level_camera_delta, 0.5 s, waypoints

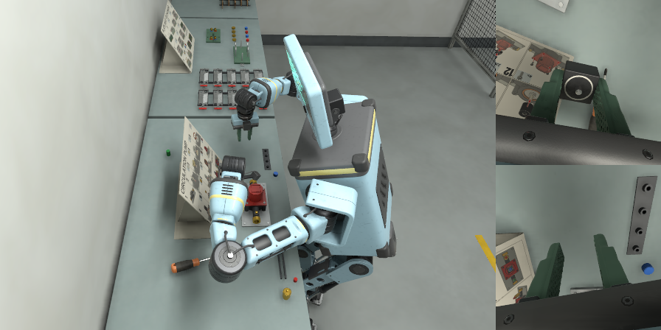R 33 1137 1318, 1 100 0, 97 -1 24, 34. L -7 1084 872, 0 100 0, 24 0 -97, 33. Base. Camera 1260, 3 70 71, 100 -4 0

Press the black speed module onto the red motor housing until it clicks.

R500500500 L572520628500516499491 B500500500
